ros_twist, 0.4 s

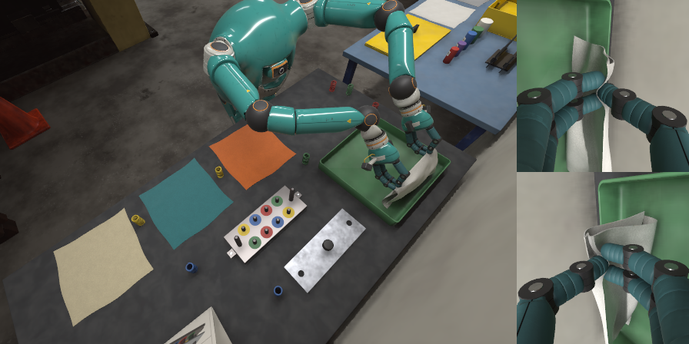R 793 -89 108, 75 1 -66, -66 -1 -75, 0, tips 0 -3 142, 12 6 145, -12 7 145. L 788 99 104, 74 1 -67, 67 1 75, 0, tips 0 4 142, 12 -7 145, -12 -7 145. Base. Camera 802 -612 777, -42 30 -86, 64 76 -5

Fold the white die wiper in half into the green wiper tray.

right_twist: {linear: {x: -0.052, y: -0.001, z: -0.048}, angular: {x: 0.00, y: 0.12, z: 0.01}}
right_gripper: {position: 0.000}
right_thumb: {thumb_x: 0.000, thumb_y: 0.000, thumb_z: 0.000}
right_index: {index_x: 0.000, index_y: 0.000, index_z: 0.000}
right_middle: {middle_x: 0.000, middle_y: 0.000, middle_z: 0.000}
left_twist: {linear: {x: -0.053, y: 0.001, z: -0.050}, angular: {x: -0.01, y: 0.13, z: 0.01}}
left_gripper: {position: 0.000}
left_thumb: {thumb_x: 0.000, thumb_y: 0.000, thumb_z: 0.000}
left_index: {index_x: 0.000, index_y: 0.000, index_z: 0.000}
left_middle: {middle_x: 0.000, middle_y: 0.000, middle_z: 0.000}
cmd_vel: {linear: {x: 0.000, y: 0.000}, angular: {z: 0.000}}
